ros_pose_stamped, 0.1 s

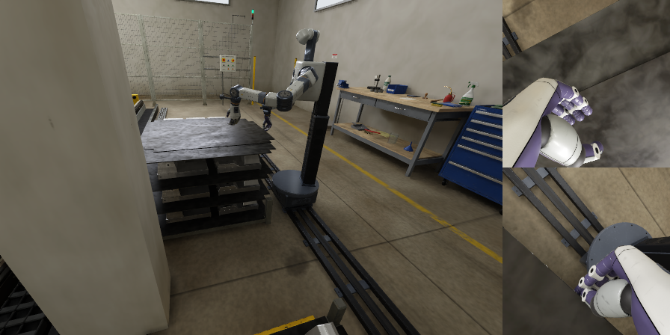R 349 -167 702, 47 29 -84, -72 -43 -55, 0, tips 13 52 121, 22 52 126, 4 53 125, -12 51 122, -28 53 109. L 605 310 913, 45 -65 -61, 34 -51 79, 38, tips 15 -21 125, 21 -74 125, 4 -74 126, -12 -74 122, -28 -76 109. Base. Camera 369 1781 1315, 3 -88 -47, -100 -6 4
right_pose: {position: {x: 0.3492, y: -0.1668, z: 0.7023}, orientation: {x: -0.835, y: 0.470, z: -0.137, w: 0.252}}
right_gripper: {position: 0.0000}
right_thumb: {thumb_x: 0.0135, thumb_y: 0.0517, thumb_z: 0.1209}
right_index: {index_x: 0.0219, index_y: 0.0516, index_z: 0.1257}
right_middle: {middle_x: 0.0043, middle_y: 0.0530, middle_z: 0.1249}
right_ring: {ring_x: -0.0121, ring_y: 0.0510, ring_z: 0.1215}
right_little: {little_x: -0.0276, little_y: 0.0530, little_z: 0.1092}
left_pose: {position: {x: 0.6046, y: 0.3098, z: 0.9128}, orientation: {x: 0.858, y: 0.264, z: 0.135, w: 0.421}}
left_gripper: {position: 0.0381}
left_thumb: {thumb_x: 0.0146, thumb_y: -0.0205, thumb_z: 0.1246}
left_index: {index_x: 0.0207, index_y: -0.0738, index_z: 0.1250}
left_middle: {middle_x: 0.0038, middle_y: -0.0735, middle_z: 0.1256}
left_ring: {ring_x: -0.0122, ring_y: -0.0740, ring_z: 0.1216}
left_little: {little_x: -0.0280, little_y: -0.0761, little_z: 0.1092}
base: {forward: 0.0000, left: 0.0000, turn_left: 0.000}

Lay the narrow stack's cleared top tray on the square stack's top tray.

right_pose: {position: {x: 0.3727, y: -0.1547, z: 0.7033}, orientation: {x: -0.833, y: 0.470, z: -0.138, w: 0.255}}
right_gripper: {position: 0.0006}
right_thumb: {thumb_x: 0.0195, thumb_y: 0.0771, thumb_z: 0.1050}
right_index: {index_x: 0.0194, index_y: 0.0306, index_z: 0.1159}
right_middle: {middle_x: 0.0049, middle_y: 0.0434, middle_z: 0.1203}
right_ring: {ring_x: -0.0121, ring_y: 0.0513, ring_z: 0.1215}
right_little: {little_x: -0.0276, little_y: 0.0527, little_z: 0.1092}
left_pose: {position: {x: 0.6049, y: 0.3103, z: 0.9122}, orientation: {x: 0.857, y: 0.264, z: 0.134, w: 0.421}}
left_thumb: {thumb_x: 0.0146, thumb_y: -0.0204, thumb_z: 0.1246}
left_index: {index_x: 0.0207, index_y: -0.0742, index_z: 0.1254}
left_middle: {middle_x: 0.0037, middle_y: -0.0739, middle_z: 0.1254}
left_ring: {ring_x: -0.0120, ring_y: -0.0748, ring_z: 0.1213}
left_little: {little_x: -0.0280, little_y: -0.0762, little_z: 0.1092}
